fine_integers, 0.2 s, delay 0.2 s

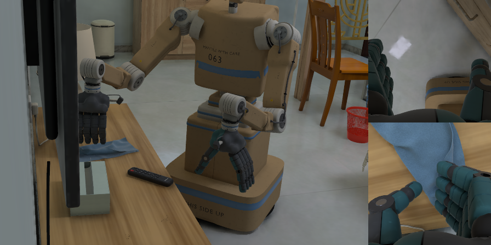R 686 -305 525, 2 0 -100, 86 51 2, 25, tips 0 -28 181, 43 23 183, 14 23 183, -14 23 183, -43 23 183. L 600 214 466, 7 0 -100, 0 -100 0, 156, tips 0 97 180, 43 -93 183, 14 -93 183, -14 -93 183, -43 -93 183. Camera 2082 771 1268, -84 -41 -36, -46 89 6
68627,-30541,52549,15420,27205,169,2513,0,-2814,18055,4273,2278,18346,1424,2278,18346,-1425,2278,18346,-4273,2278,18346,59955,21362,46615,31368,4,1139,15640,0,9658,18025,4273,-9338,18344,1425,-9338,18343,-1424,-9338,18343,-4273,-9338,18343

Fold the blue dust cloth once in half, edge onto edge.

67901,-30455,52422,16144,26897,192,1637,0,-2295,18035,4273,1951,18338,1424,1951,18338,-1424,1951,18338,-4273,1951,18338,59961,21364,46601,31377,4,1148,15640,0,9663,18022,4273,-9340,18342,1424,-9340,18342,-1424,-9340,18342,-4273,-9340,18342
